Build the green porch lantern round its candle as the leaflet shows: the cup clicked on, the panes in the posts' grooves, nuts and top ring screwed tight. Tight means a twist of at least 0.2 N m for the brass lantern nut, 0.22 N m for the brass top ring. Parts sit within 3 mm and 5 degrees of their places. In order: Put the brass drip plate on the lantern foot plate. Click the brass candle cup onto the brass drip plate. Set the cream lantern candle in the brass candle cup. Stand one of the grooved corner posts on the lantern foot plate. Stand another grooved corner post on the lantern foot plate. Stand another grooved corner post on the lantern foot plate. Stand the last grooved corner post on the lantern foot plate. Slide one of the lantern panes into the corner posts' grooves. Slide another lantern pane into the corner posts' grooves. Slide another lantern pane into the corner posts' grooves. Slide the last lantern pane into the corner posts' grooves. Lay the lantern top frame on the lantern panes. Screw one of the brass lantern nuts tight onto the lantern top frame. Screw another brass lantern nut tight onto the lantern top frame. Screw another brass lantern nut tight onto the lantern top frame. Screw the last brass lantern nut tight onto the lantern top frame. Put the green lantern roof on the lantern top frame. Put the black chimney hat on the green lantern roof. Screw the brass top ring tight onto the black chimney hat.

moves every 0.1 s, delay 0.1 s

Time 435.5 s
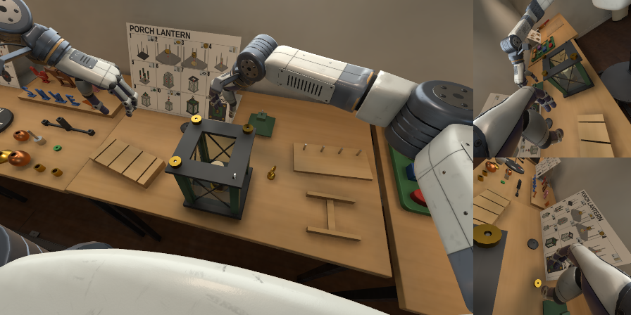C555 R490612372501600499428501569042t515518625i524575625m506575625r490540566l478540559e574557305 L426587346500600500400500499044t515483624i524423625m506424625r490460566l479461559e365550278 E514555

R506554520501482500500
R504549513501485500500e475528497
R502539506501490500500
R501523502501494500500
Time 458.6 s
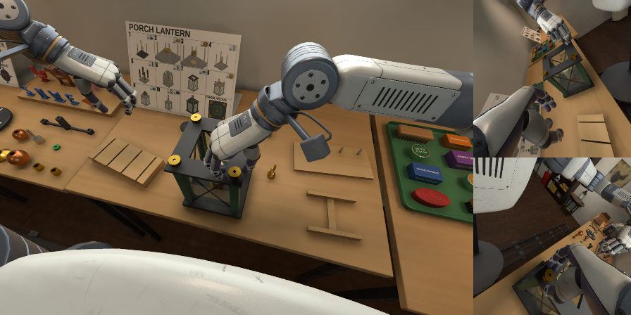C555 R498591304500600500403500476031t515524624i524569625m506570625r490540566l479539560e601548294 L426586346500600500400500499044t515483624i524423625m506424625r490460566l479461559e365551278 E514555

R499500500500443499500
R499500500500450499500t500504500m500496500
R499500500500488499500t500504500i500497500m500496500e489498505
R500500500500529499500i500499500m500499500
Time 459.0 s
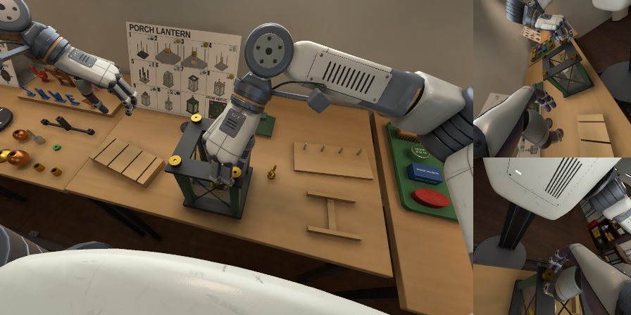C555 R498591304500600500439500421023t515527624i524566625m506565625r490540566l479539560e586556301 L426587346500600500400500499044t515483624i524423625m506424625r490460566l479461559e366550278 E514555

R502500500501552500500t501510498i499496499m500497499r500500498l500500498
R502500499501556501500t502514496i499494498m500495498r500500497l501500497e540482480
R500500499500552501500t502514495i499493498m500494497e533472481
R499499499500548501500t503512496m500496498r500500497l501501497
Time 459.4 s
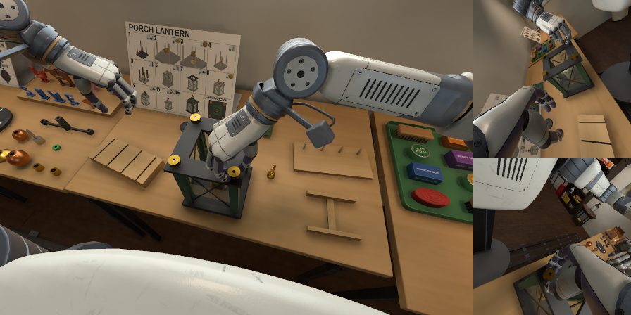C555 R498591304501600500401501483017t513531623i524564625m506562624r490540563l479539557e600549294 L426586346500600500400500499044t515483624i524423625m506424625r490460566l479461559e365550278 E514555

R498499499500544501500t504513496i499492498m500495498r500500497
R499499499500543501500t504515496l500500498e504481495
R498499499501543500500r500500497l500500498e495492503
R498499499501545500500t504514496m499497499l500500498
